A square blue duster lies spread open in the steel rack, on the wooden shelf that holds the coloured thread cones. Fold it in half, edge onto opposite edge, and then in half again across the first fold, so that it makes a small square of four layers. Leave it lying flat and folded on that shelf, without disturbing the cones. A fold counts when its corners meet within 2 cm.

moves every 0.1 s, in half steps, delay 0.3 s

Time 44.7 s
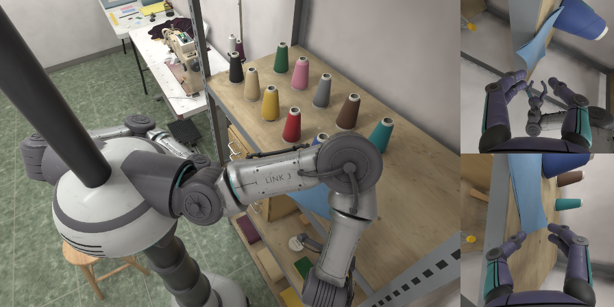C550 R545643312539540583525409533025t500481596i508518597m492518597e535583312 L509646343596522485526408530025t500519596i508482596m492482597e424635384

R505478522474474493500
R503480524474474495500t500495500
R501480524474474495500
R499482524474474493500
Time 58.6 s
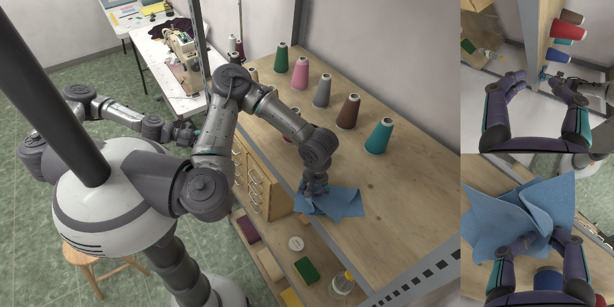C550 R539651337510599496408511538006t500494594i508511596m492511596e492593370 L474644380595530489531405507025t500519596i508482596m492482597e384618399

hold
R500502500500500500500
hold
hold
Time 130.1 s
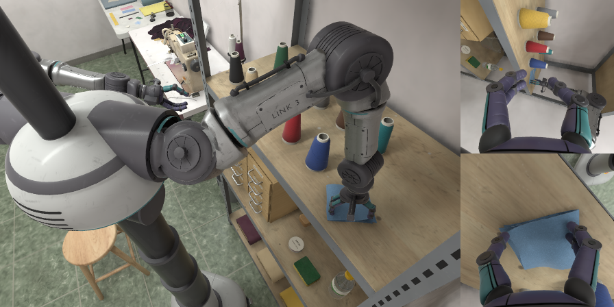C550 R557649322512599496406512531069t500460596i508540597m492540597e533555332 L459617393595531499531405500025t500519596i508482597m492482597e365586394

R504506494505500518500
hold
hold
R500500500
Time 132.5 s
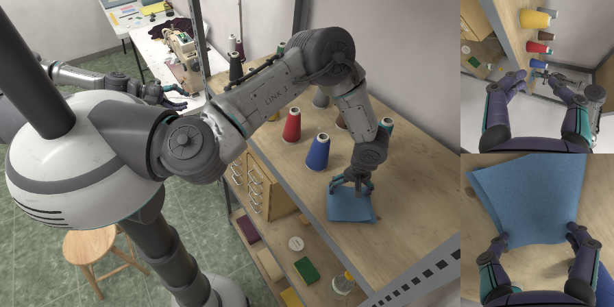C550 R560650337500600500403500522069t500460596i508540597m492540597e528562345 L459617394595531499531405500025t500519596i508482597m492482597e365586394

R498470492
hold
hold
hold
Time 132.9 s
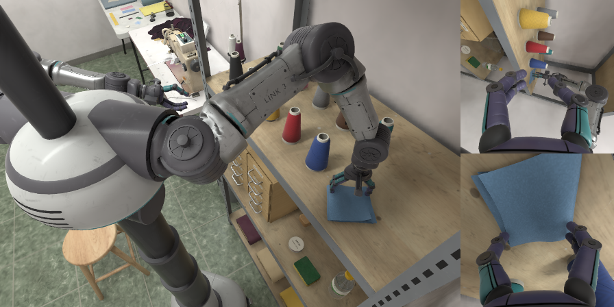C550 R560646336500600500403500525069t500459596i508539597m492540597e527559345 L459617394595531499531405500025t500519596i508482597m492482597e365586394

R504498492500514502500t500503500i500497500m500497500
R507498482502526502500t500507500i500494500m500493500
R507498476502530500500t500510500i500490500m500490500
R507498478500532500500t500510500i500489500m500489500e508500486
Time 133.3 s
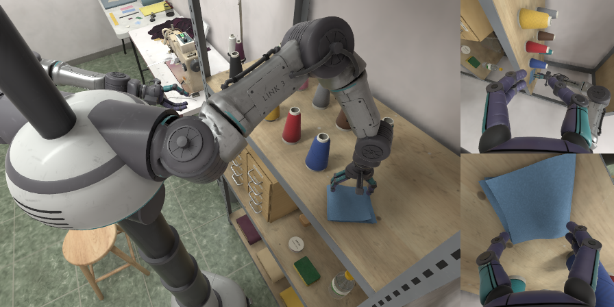C550 R560645335500600500404500529068t500460596i508539597m492540597e527559345 L459617394595531499531405500025t500519596i508482597m492482597e365586394

R507496478500532502500i500488500m500488500e508502488
R509496478500532502500t500505500i500493500m500493500
R509498478500530500500t500504500i500495500m500495500
R507498476500530500500t500506500i500496500m500496500
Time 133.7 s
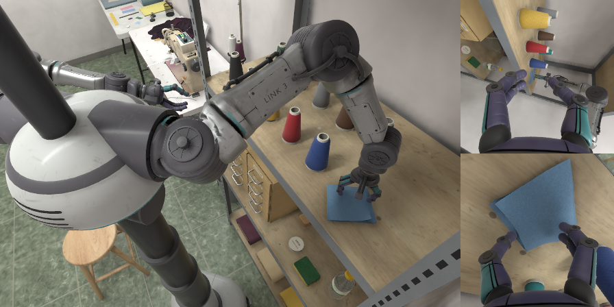C550 R562645331499600501412499547048t500470596i508529597m492529597e528559344 L459617394595531499531405500025t500519596i508482597m492482597e365586394

R507498476502532500500t500499500i500496500m500496500
R507498478502530500500t500514497i500486497m500486497
R504498488500518500500t500503500i500499500m500499500
Rt500510498i500495499m500495499
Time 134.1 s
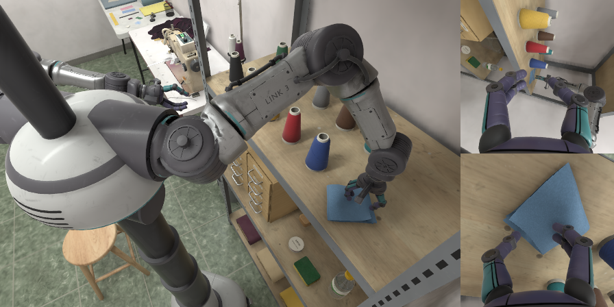C550 R563645327499600501425499566036t500475596i508523597m492523597e530560342 L459617394595531499531405500025t500519596i508482597m492482597e365586394

Rt500497501i500506501m500506501
hold
R500500498
R500502498
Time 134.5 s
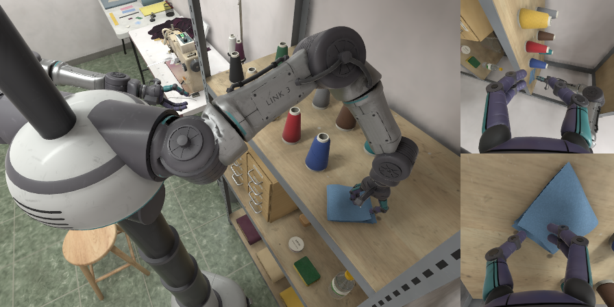C550 R564644324499600501433498574023t500482595i508517596m492517596e531561341 L459617394595531499531405500025t500519596i508482597m492482597e365586394

R502510494t500499500
R502520490498500500500
R502524492498500498500
R502522494
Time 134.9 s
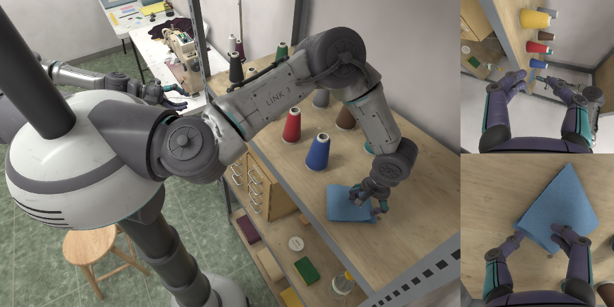C550 R564645324499600501433498574031t500479596i508521597m492521597e531561341 L459617394595531499531405500025t500519596i508482597m492482597e365586394

R504518498
R502516498
R500510498
R500504500
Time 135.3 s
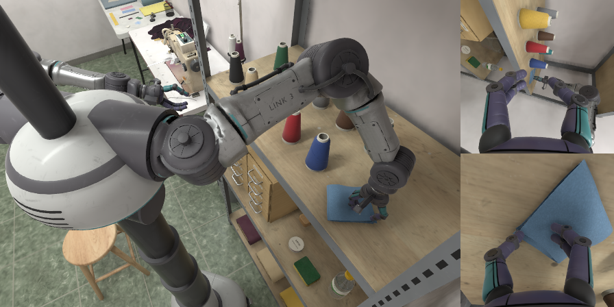C550 R565650323500600501432500574032t500478596i508521597m492521597e532564340 L459617394595531499531405500025t500519596i508482597m492482597e365586394

hold
hold
Rt500502500i500499501m500499501
Rt500505499i500497500m500497500
Rt500513496i500491498m500491498
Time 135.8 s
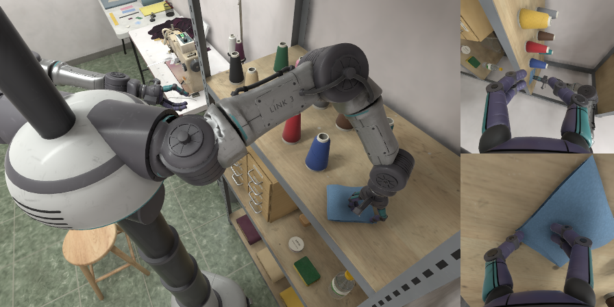C550 R565651323500600501433499574032t500478596i508521596m492521596e533566340 L459617394595531499531405500025t500519596i508482597m492482597e365586394

Rt500519493i500485496m500485496
Rt500514495i500487497m500487497
Rt500506499i500493499m500493499
Rt500499502i500498501m500498501
Rt500497503i500500502m500501502
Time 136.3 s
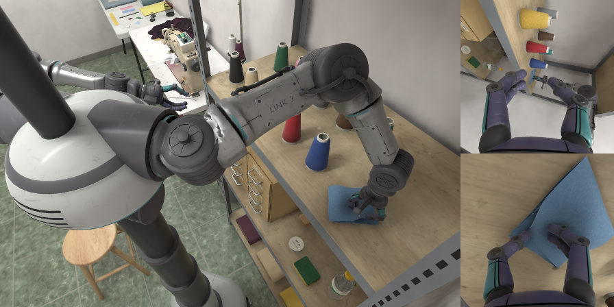C550 R565651323500600501433499574014t500489593i508514595m492514595e533566340 L459617394595531499531405500025t500519596i508482597m492482597e365586394

Rt500497503i500501502m500502502
Rt500497502
hold
hold
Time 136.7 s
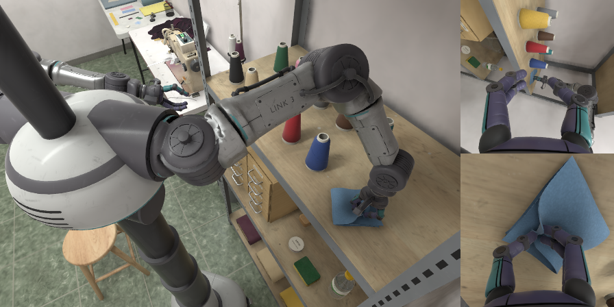C550 R565651323500600501433500574003t500494593i508509595m492508594e533566340 L459617394595531499531405500025t500519596i508482597m492482597e365586394

Rt500499501
Ri500502501m500502501
Rt500498500i500503501m500503501
Rt500493501i500507502m500508502
Rt500488501i500512502m500513502
Rt500487501i500513502m500514502
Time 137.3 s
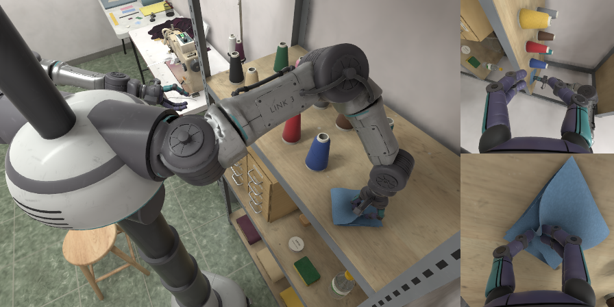C550 R565651323500600501433500574006t500491595i508509595m492508595e533566340 L459617394595531499531405500025t500519596i508482597m492482597e365586394

Rt500488500i500514501m500514501
Rt500491500i500513501m500512501
Rt500496500i500512500m500511500
Rt500501500i500510500m500509500
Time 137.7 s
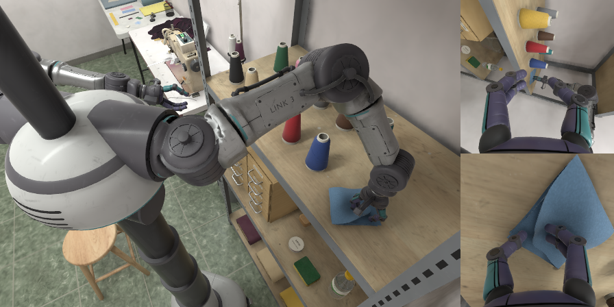C550 R565651322500600500433500574025t500480596i508515596m492516596e533566340 L459617393595531499531405500025t500519596i508482597m492482597e365586394

Rt500502500
R500502500t500504499i500497500m500497500
Rt500511497i500489499m500489499
Rt500517495i500483497m500482497
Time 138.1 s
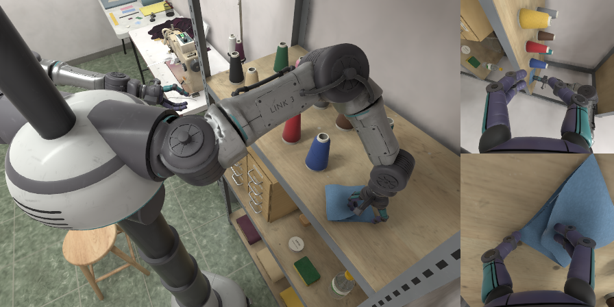C550 R565651323500600501433500574039t500475596i508526596m492526596e533566339 L459617393595531499531405500025t500519596i508482597m492482597e365586394

Rt500516495i500484497m500483497
Rt500492503i500505502m500505502
Rt500486504i500512503m500512503
Ri500513503m500516503
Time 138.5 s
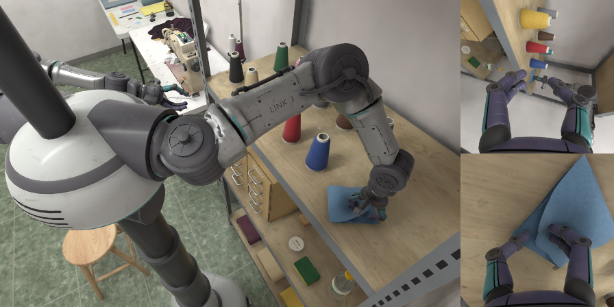C550 R565651323500600501432500574016t500488593i508515594m492515595e533566339 L459617394595531499531405500025t500519596i508482597m492482597e365586394

Ri500511502m500513502
Ri500508501m500511501
Ri500507501
hold
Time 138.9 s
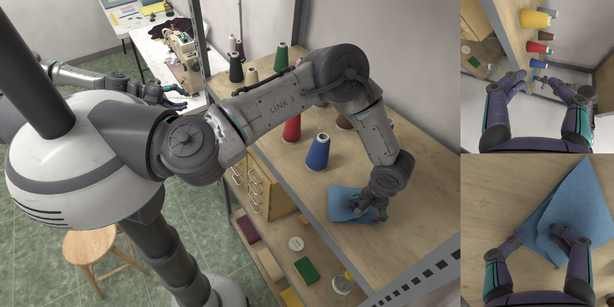C550 R565651322500600501433500574032t500478596i508521596m492521597e533566339 L459616393595531499531405500025t500519596i508482597m492482597e365586394

Ri500503501
Rm500503500
Ri500501500m500502500
R500496500m500501500
R500484500i500500501m500500501
R500480498504496506500i500499501m500498500
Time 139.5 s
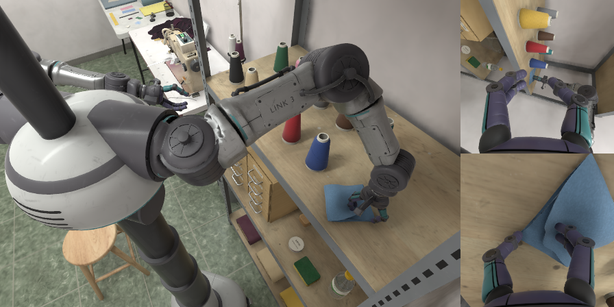C550 R565651322500600501433499574039t500476596i508526597m492527597e533566339 L459617394595531499531405500025t500519596i508482597m492482597e365586394

R502482494512490512500i500497500m500496500
R502486492517486519500m500496499
R504490490519486521500
R504492490519486523500m500498500
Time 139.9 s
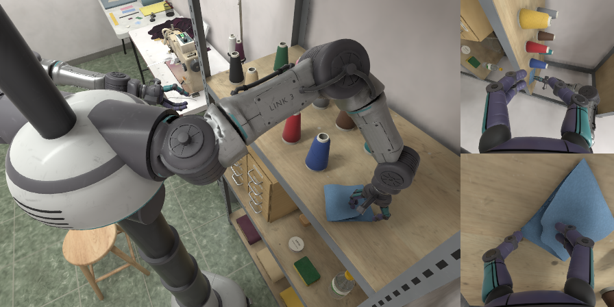C550 R565648322497600503431496572039t500476596i508526598m492527597e533565339 L459617394595531499531405500025t500519596i508482597m492482597e365586394

R504492490519484523500i500499500
R502492490519484523500
R502492490519484521500
R502494492514488514500
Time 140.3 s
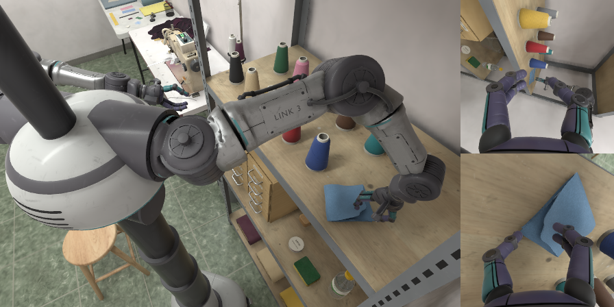C550 R566646321481597515426475563036t500476596i508524597m492523597e536567332 L459617394595531499531405500025t500519596i508482597m492482597e365586394

hold
hold
hold
hold
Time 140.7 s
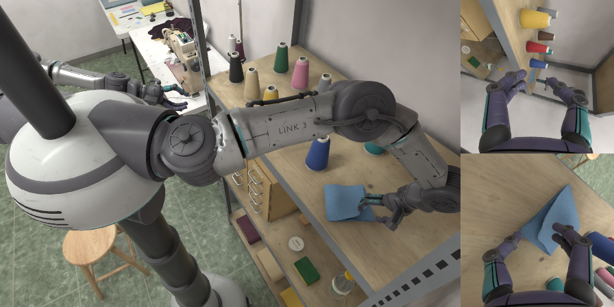C550 R566644319467591523425459552035t500476596i508523597m492523597e539572324 L459617393595531499531405500025t500519596i508482597m492482597e365586394

Rt500501500
Rt500508502i500497502m500498502
Rt500523502i500495504m500493504
Rt500536497i500486505m500486505
